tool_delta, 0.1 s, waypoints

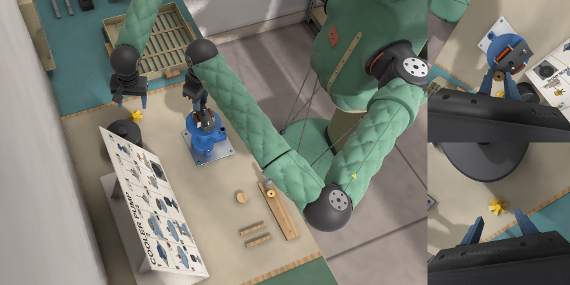R -210 1232 917, 0 100 0, -100 0 5, 68. L 11 1115 839, 0 100 0, -58 0 -81, 24. Base. Camera 1306, 4 85 53, 100 -5 0

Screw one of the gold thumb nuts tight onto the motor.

R500500500 L500501500499501479509 B500500500
